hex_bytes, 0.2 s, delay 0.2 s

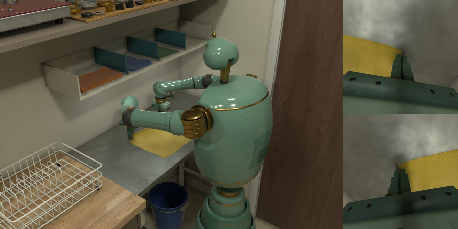R -76 1033 1854, -1 100 4, 79 4 -61, 2. L -242 1032 1643, -5 100 0, -79 -3 61, 2. Base. Camera 1919, 0 48 88, 100 1 0

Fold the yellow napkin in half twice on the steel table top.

80181E7C98397F4803F638047E17CB7B77F97FEF8F800800800
